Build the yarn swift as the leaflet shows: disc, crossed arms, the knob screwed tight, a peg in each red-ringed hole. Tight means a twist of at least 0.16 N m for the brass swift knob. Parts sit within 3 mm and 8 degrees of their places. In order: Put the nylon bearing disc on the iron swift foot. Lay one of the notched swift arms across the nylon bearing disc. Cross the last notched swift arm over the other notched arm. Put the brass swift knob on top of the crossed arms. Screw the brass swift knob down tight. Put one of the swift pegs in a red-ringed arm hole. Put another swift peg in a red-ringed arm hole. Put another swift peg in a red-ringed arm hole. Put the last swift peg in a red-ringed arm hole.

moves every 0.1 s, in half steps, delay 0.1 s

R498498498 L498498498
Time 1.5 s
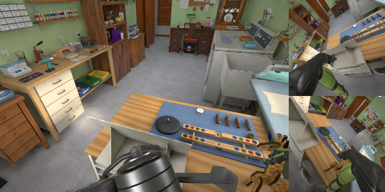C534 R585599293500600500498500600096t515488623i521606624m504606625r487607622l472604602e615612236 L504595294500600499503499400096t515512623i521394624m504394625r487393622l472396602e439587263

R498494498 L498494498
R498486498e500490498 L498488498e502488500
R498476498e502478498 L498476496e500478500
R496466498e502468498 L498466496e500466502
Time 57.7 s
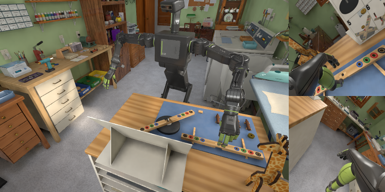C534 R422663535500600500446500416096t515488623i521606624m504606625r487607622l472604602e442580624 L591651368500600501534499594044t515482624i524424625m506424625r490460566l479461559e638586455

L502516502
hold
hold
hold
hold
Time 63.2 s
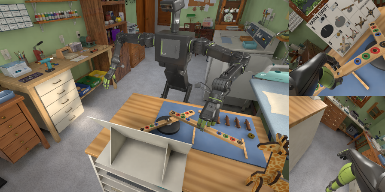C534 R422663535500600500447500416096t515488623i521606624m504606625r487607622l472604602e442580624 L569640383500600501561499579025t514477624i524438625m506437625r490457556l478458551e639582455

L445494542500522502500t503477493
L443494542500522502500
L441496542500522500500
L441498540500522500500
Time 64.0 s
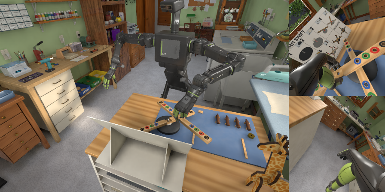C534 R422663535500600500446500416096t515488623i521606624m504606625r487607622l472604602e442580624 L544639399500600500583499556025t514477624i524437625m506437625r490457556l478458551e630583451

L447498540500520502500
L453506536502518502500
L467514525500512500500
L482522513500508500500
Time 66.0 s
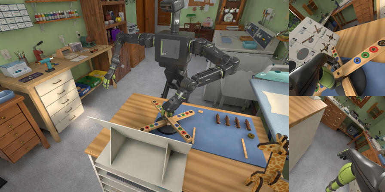C534 R422663535500600500446500416096t515488623i521606624m504606625r487607622l472604602e442580624 L531647409500600500590500543025t515477624i524437626m506437625r490457556l478458551e622586449

hold
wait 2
L502498500
L502500500500504500500
L502502500t501477494
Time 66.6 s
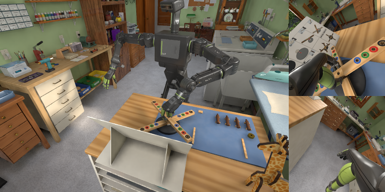C534 R422663535500600500446500416096t515488623i521606624m504606625r487607622l472604602e442580624 L531648409500600499590500543025t515477624i524437626m506437625r490457556l478458551e622586449

L502504502
L502506502
L502506502
L502506500
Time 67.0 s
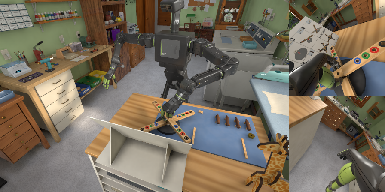C534 R422663535500600500446500416096t515488623i521606624m504606625r487607622l472604602e442580624 L531649409500600500591500542025t515477624i524437626m506437625r490457556l478458551e622587449

L502506502
L502506502
L502504502
L504504500
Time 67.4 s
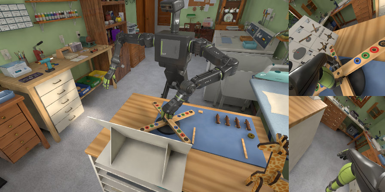C534 R422663535500600500446500416096t515488623i521606624m504606625r487607622l472604602e442580624 L531651409500600500591500542025t514477624i524437626m506437625r490457556l478458551e621588449

L504504502
L502498502
hold
L502498500
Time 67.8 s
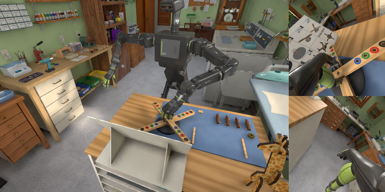C534 R422663535500600499446500416096t515488623i521606624m504606625r487607622l472604602e442580624 L531651409500600499591500542025t514477624i524437626m506437625r490457556l478458551e621588449

hold
hold
hold
L502496502t502481495i498509497m500509497
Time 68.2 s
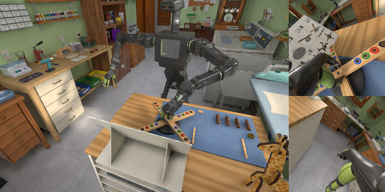C534 R422663535500600500447500416096t515488623i521606624m504606625r487607622l472604602e442580624 L531651409500600500591500542025t514477624i524438625m506437625r490457556l478458551e621588449

Lt501493499i499503499m500503499
L502496500t500501500i500499500m500499500
Lt500503500i500497500m500497500
Lt500504500i500495500m500495500
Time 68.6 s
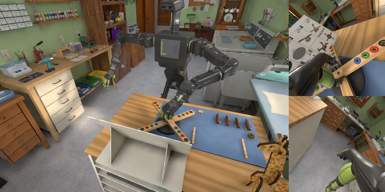C534 R422663535500600500447500416096t515488623i521606624m504606625r487607622l472604602e442580624 L531651409500600500591500542027t515478625i524436626m506436626r490457556l478458551e621588449

Lt500509500i500486500m500488500r500501502l500500502
Lt500504500i500489500r500502506l500501503
Lt501501500i500494500r500501504
Lt501498500r500503504l501502505
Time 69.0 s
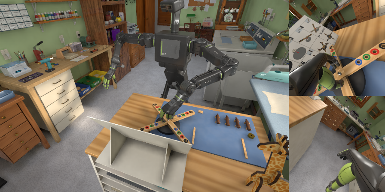C534 R422663535500600500446500416096t515488623i521606624m504606625r487607622l472604602e442580624 L531651409500600500591500542045t514485625i524424626m507425626r490458558l478459553e621588449

Lr500502504
Lt500499500l500500503
Lr500500502l500500502
Lr500500502
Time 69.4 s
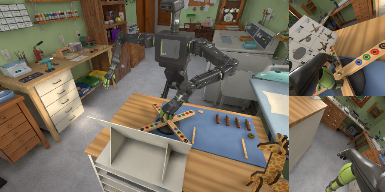C534 R422663535500600500446500416096t515488623i521606624m504606625r487607622l472604602e442580624 L531651409500600500591500542045t515483625i524424626m507423626r490461564l478460558e621588449

hold
L502496502r500499501
L502486502
L502470500500498500500
L506456500
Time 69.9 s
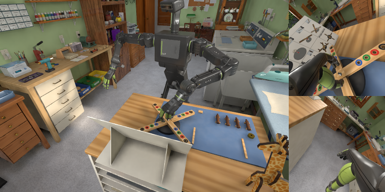C534 R422663535500600500446500416096t515488623i521606624m504606625r487607622l472604602e442580624 L531649409501600500591500542045t515483625i524424626m507423626r490460566l478461559e621588449

L512450500500496500500
L532456495502488500500
L554468490502480500500
L574482485500474500500
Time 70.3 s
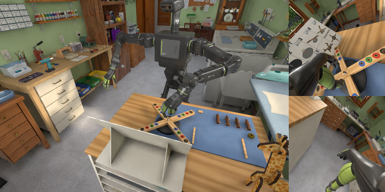C534 R422663535500600500447500416096t515488623i521606624m504606625r487607622l472604602e442580624 L535640408501600500588499548045t515483625i524424626m507423626r490460566l478461559e625584449

L585492481500470500500
L589496481500468500500e559488524
L589498483500468500500
L587498483500468500500
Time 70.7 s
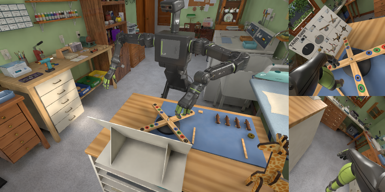C534 R422663535500600500446500416096t515488623i521606624m504606625r487607622l472604602e442580624 L553639404500600500575500566045t515483625i524424626m507423626r490460566l478461559e637582454

L587498483500468500500
L587498483500468500500
L587496483500468500500
L587496481500468500500
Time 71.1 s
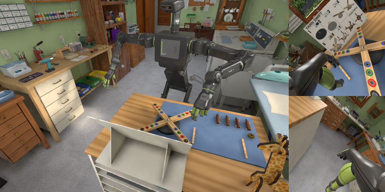C534 R422663535500600500446500416096t515488623i521606624m504606625r487607622l472604602e442580624 L571639400500600500557500582045t515483625i524424626m507423626r490460566l478461559e649581461

L587498481500468498500
L587500483502468498500
L587498483500468500500
L587496483500468500500
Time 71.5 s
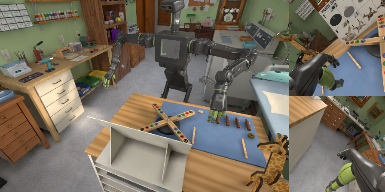C534 R422663535500600500446500416096t515488623i521606624m504606625r487607622l472604602e442580624 L590638396500600501536499593045t515483625i524424626m507423626r490460566l478461559e657581467

L587496483500468500500
L587498483500468500500
L587498483500468498500
L587496483500468498500
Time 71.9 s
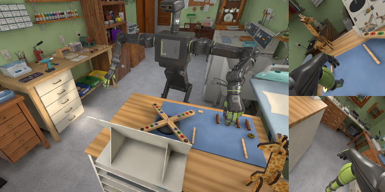C534 R422663535500600500446500416096t515488623i521606624m504606625r487607622l472604602e442580624 L606638393500600501516499599045t515483625i524424626m507423626r490460566l478461559e662580473

L585496481500468500500
L587496481500468500500
L585500483500468500500
L584508485500468498500
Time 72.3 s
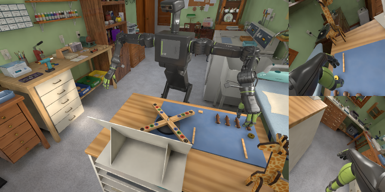C534 R422663535500600500447500416096t515488623i521606624m504606625r487607622l472604602e442580624 L627638388500600501489499599045t515483625i524424626m507423626r490460566l478461559e665580476

L574518485500472498500
L554530486498478500500
L536538489498484500500
L520534493500490500500
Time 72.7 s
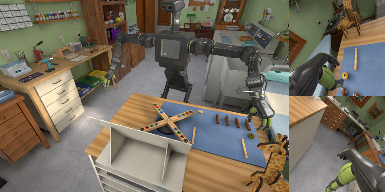C534 R422663535500600500446500416096t515488623i521606624m504606625r487607622l472604602e442580624 L641643385499600501470499595045t515483625i524424626m507423626r490460566l478461559e666580477

L512524498500492498500
L506512500
L502502502
hold
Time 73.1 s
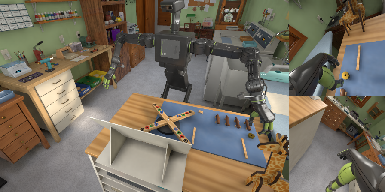C534 R422663535500600500446500416096t515488623i521606624m504606625r487607622l472604602e442580624 L644648384500600501466499594045t515483625i524424626m507423626r490460566l478461559e665581476

hold
hold
hold
L498498502
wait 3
Lt500501500i500499500m500501499
Lt500507501i498491501m499510495
Lt500517501i496481501m498525479
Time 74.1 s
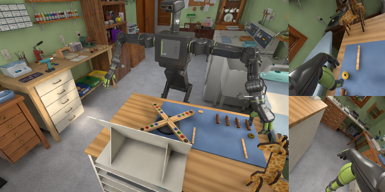C534 R422663535500600500446500416096t515488623i521606624m504606625r487607622l472604602e442580624 L643648384500600501466499594045t515484625i524423626m506424625r490460566l478461559e665581476

Lt500522499i494479499m499530460
Lt500521498i494481497m501518462
Li495489497m501507477
Lm501501490
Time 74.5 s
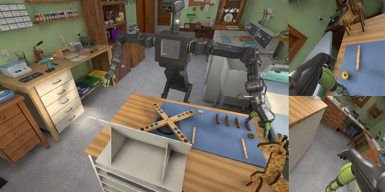C534 R422663535500600500446500416096t515488623i521606624m504606625r487607622l472604602e442580624 L643648384500600501466499594068t515509624i517397625m506455582r490460566l478461559e665581476

Lm500501494
Lt500501500m500500496
Lt500484501i500512502
L500502502t500487502
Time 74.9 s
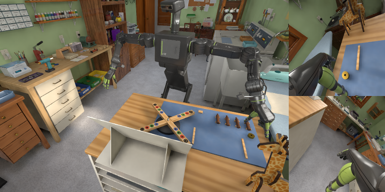C534 R422663535500600500446500416096t515488623i521606624m504606625r487607622l472604602e442580624 L643648384500600501466499594071t515512623i515395624m506456575r490460566l478461559e665581476

L500506502t500487501i500513501
L500508502i500511500
L500508500500500502500i500511500
L500508500t500498498i500510499
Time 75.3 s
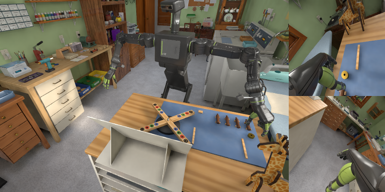C534 R422663535500600500446500416096t515488623i521606624m504606625r487607622l472604602e442580624 L643650384500600501466499594046t515495626i515413626m506456574r490460566l478461559e665581475

L500510500t500492499i500509499
L500510502t500490500i500505500
L500508502t500494500i500500501
L500508502t500496500i500506500m500500499
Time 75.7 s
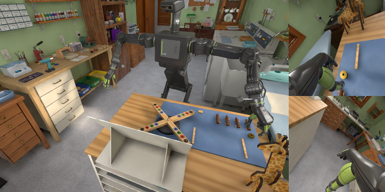C534 R422663535500600500446500416096t515488623i521606624m504606625r487607622l472604602e442580624 L643652384499600501466499594033t515488624i515423625m506456574r490460566l478461559e664582475

L498510502i500502500m501500500
L500510502t500496500m500500501
L500508500t501494499i501505499m500500499e498496496
L500508500t501488499i501512498m500500497r500500497l501500498e498496496
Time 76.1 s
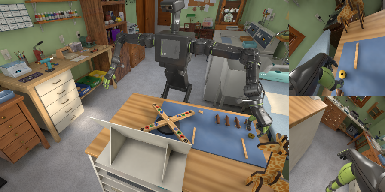C534 R422663535500600500446500416096t515488623i521606624m504606625r487607622l472604602e442580624 L643654384500600501466499594029t515485624i515425625m507456574r490460566l478461559e664582474

L500506500t500499500i500498500m500501500r500500501l500500501e498498498
L500506502t500503501m500500502r500500501
L500502502m500500502l500500501
hold
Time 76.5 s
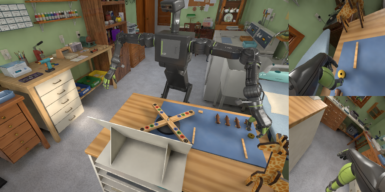C534 R422663535500600500447500416096t515488623i521606624m504606625r487607622l472604602e442580624 L643656384499600501466499594025t515481624i515425625m506457574r490460566l478461560e663582474

Lt500501500
L500498502
hold
L500502502
L500508502
L502514504
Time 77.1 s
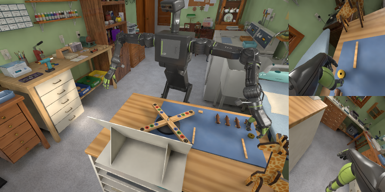C534 R422663535500600500447500416096t515488623i521606624m504606625r487607622l472604602e442580624 L643657384500600501466499594026t515482625i515424625m506457574r490460566l479461559e663582474

L502518504
L502518502
L500516502
L500508502
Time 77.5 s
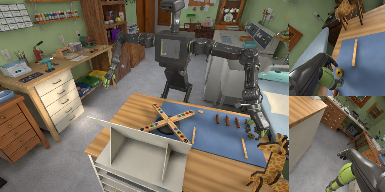C534 R422663535500600500446500416096t515488623i521606624m504606625r487607622l472604602e442580624 L644661384499600501466499594026t515482625i515424625m506457574r490460566l479461559e662583473

hold
hold
L500498502t500494500i500504500
hold
Lt500495500i500504500
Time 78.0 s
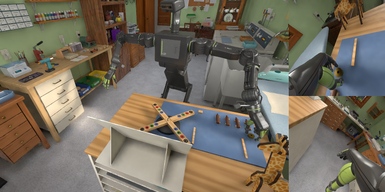C534 R422663535500600500446500416096t515488623i521606624m504606625r487607622l472604602e442580624 L644662384499600501466499594023t515479625i515426625m506457574r490460566l479461559e662583473

Lt500495500i500504500
Lt499500500i500504500
Lt500501500i500504500
Lt500497499i500502500
Lt501489498i501507498m500500498r500500498l500500499
